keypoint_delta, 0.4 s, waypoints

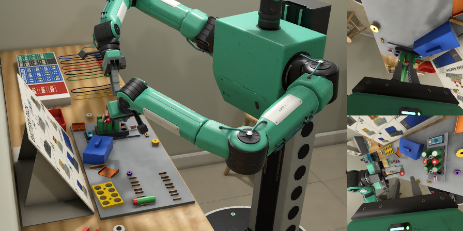R -166 729 1559, 21 72 -66, -22 69 69, 30. L -144 791 1478, -24 73 63, -92 4 -39, 17. Camera 1767, 1 46 89, 100 -3 0

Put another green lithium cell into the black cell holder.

R501506494504493495502501500 L493500509520492518491494501
